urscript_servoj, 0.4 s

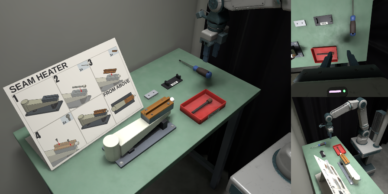R joints -1 13 -2 99 0 67 -7, 521 -7 173, 1 0 -100, 10 -100 0, 48. Torso joints 430. Camera -62 712 730, 62 -43 -66, -57 -82 -1
servoj([-0.0132, 0.2215, -0.0325, 1.7347, 0.0052, 1.1750, -0.1166])
rq_move(144)
set_torso([0.430])

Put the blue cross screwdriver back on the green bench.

servoj([-0.0154, 0.2177, -0.0304, 1.7334, 0.0069, 1.1853, -0.1135])
